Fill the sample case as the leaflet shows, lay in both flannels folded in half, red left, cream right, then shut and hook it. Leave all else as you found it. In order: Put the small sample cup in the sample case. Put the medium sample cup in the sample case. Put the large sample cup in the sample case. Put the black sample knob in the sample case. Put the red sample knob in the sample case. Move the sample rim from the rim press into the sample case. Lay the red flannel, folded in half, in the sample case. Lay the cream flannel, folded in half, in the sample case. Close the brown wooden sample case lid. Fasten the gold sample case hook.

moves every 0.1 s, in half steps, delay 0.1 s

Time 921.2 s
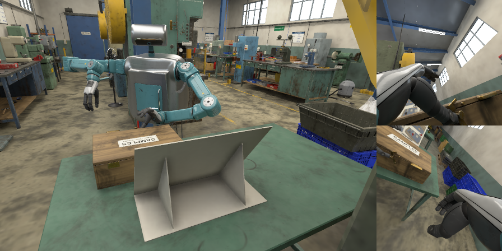C523 R374585513500600500489500401040t515519625i521574625m504574625e317538581 L445590470453528416483590540096t517508623i521394624m504394625e531577503

L493496496
L493496496
L493496496
L494498497
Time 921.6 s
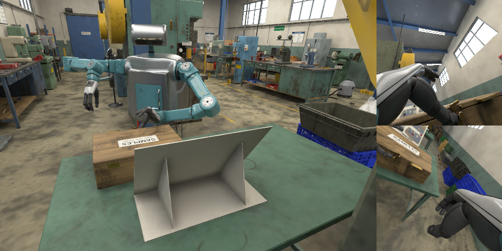C523 R374585513500600500489500401040t515519625i521574625m504574625e317537581 L443589469453528416483590540096t516508623i521394624m504394625e530577503

L494498497
L494498497
L494498497
L497498497t500499500
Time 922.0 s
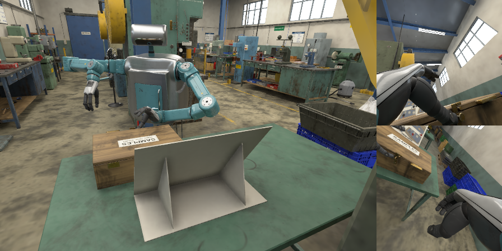C523 R374585513500600500489500401040t515519625i521574625m504574625e317537581 L442589468453528416483590540096t516508623i521394624m504394625e529577503

L497498497
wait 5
Lt502499500
hold
Lt503499501
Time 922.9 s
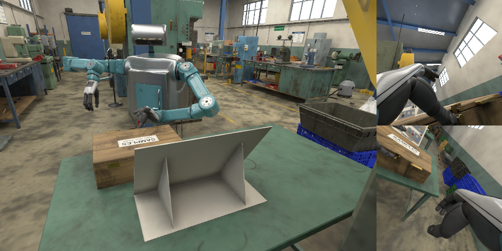C523 R374585513500600500489500401040t515519625i521574625m504574625e317537581 L442588468453528417483590540096t515509622i521394624m504394625e529577502

hold
hold
hold
hold
Lt503499500
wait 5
Lt503499500
hold
hold
hold
Lt504499500
Lt504499500
Lt504499501
hold
hold
L496502499
hold
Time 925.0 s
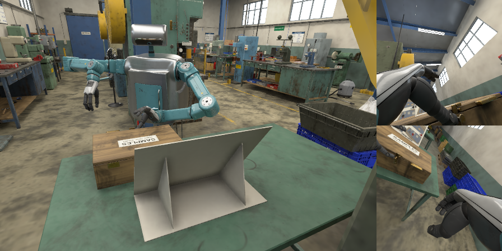C523 R374585513500600500489500401040t515519625i521574625m504574625e317537581 L442588468453528417483590540096t515509623i521394624m504394625e529577502

L500500500500500500500
hold
hold
hold
Lt503499500
hold
hold
Lt502499500
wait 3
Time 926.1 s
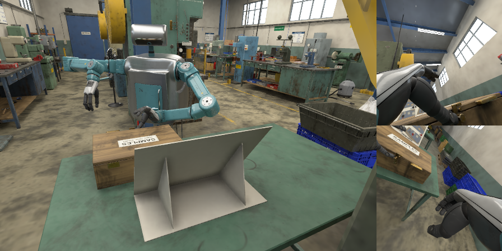C523 R374585513500600500489500401040t515519625i521574625m504574625e317537581 L442588468453528417483590540096t516509622i521394624m504394625e529577502

hold
hold
hold
hold
hold
hold
hold
hold
Lt502499500
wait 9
B497500500
B486500500
B471500500
Lt499502501 B457500501
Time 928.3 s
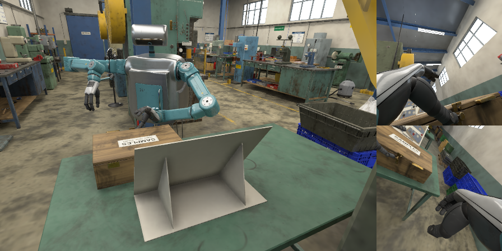C523 R376585518501600500489500401040t515519625i521574625m504574625e320538587 L444589473453529417483590540096t518508622i521394624m504394625e531577508

Lt498504500 B448500501
Lt498504500 B445500501
B449500500
Lt499501500 B458500500
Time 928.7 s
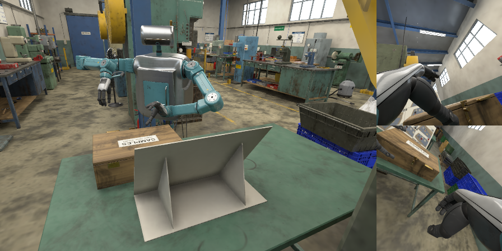C523 R384585537500600500489500401040t515519625i521574625m504574625e326537603 L452588493453528416483590540096t516512623i521394624m504394625e538577525

B471500500
B487500501
hold
L497504494
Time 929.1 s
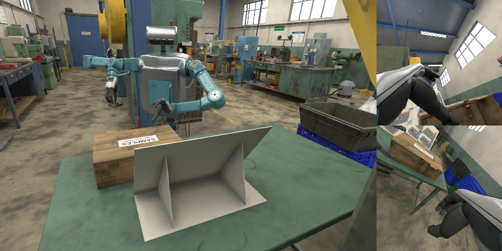C523 R389584548500600500489500401040t515519625i521574625m504574625e331538615 L456588503453528416483590540096t515512623i521394624m504394625e543577538

hold
hold
hold
hold
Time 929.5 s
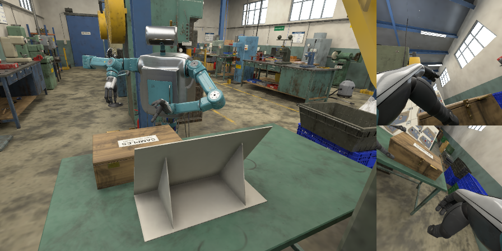C523 R388585547500600500489500401040t515519625i521574625m504574625e331538615 L456588502453528416483590540096t515512623i521394624m504394625e543577537

hold
hold
hold
hold
